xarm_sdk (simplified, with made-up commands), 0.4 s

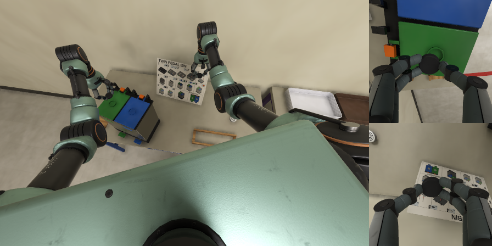R 643 -267 365, 0 0 -100, 26 97 0, 25, tips 0 -21 145, 12 22 146, -12 21 146. L 636 273 368, 0 0 -100, -82 57 0, 25, tips 0 21 145, 12 -21 146, -12 -20 146. Base. Camera 114 -17 920, 40 -11 -91, -27 -96 0
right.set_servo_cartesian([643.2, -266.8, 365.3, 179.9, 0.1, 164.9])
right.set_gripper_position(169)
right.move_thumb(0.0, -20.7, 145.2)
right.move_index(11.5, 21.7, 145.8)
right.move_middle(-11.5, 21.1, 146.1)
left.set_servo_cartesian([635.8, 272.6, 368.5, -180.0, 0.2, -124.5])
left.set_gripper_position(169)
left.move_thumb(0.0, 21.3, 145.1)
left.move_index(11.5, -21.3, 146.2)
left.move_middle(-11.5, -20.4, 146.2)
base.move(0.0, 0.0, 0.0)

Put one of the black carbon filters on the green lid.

right.set_servo_cartesian([643.6, -266.0, 365.5, 180.0, 0.1, 164.9])
right.set_gripper_position(71)
right.move_thumb(0.0, -8.7, 141.1)
right.move_index(11.5, 13.5, 143.4)
right.move_middle(-11.5, 10.4, 142.4)
left.set_servo_cartesian([633.7, 277.2, 359.2, -179.9, 0.1, -124.5])
left.set_gripper_position(71)
left.move_thumb(0.0, 8.9, 140.7)
left.move_index(11.5, -10.5, 142.4)
left.move_middle(-11.5, -12.4, 144.1)
base.move(0.0, 0.1, 0.0)
